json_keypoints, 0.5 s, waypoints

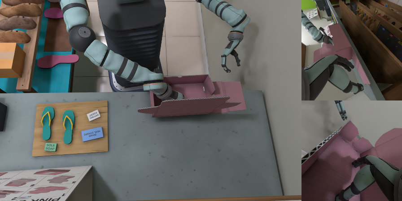R 548 104 13, 5 1 -100, 40 92 3, 81, tips 13 -11 102, 18 89 104, 3 90 105. L 439 395 46, 81 29 -52, -35 94 -3, 48, tips 13 -9 105, 18 -69 105, 3 -70 105. Base. Camera 857 -96 981, -33 10 -94, 18 98 4
{"right": {"points": [542.4, 103.2, 132.4, 528.4, 58.3, 11.1, 568.4, 150.5, 14.0], "thumb": [12.7, -10.6, 102.5], "index": [17.7, 89.0, 103.9], "middle": [3.3, 90.5, 105.2]}, "left": {"points": [342.5, 360.7, 108.1, 427.3, 427.1, 45.1, 451.2, 363.4, 46.9], "thumb": [12.5, -8.8, 104.5], "index": [17.9, -69.4, 105.4], "middle": [3.3, -69.7, 105.0]}, "base": [0.0, 0.0, 0.000]}

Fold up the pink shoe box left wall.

{"right": {"points": [543.7, 105.4, 120.4, 529.2, 61.0, 0.5, 565.9, 146.2, 0.4], "thumb": [13.7, -5.6, 103.4], "index": [17.7, 89.1, 103.8], "middle": [3.7, 87.2, 107.3]}, "left": {"points": [332.8, 373.5, 74.0, 419.2, 445.9, 20.6, 445.2, 383.2, 20.8], "thumb": [12.2, -9.1, 104.5], "index": [17.4, -69.7, 105.3], "middle": [3.3, -69.9, 105.0]}}
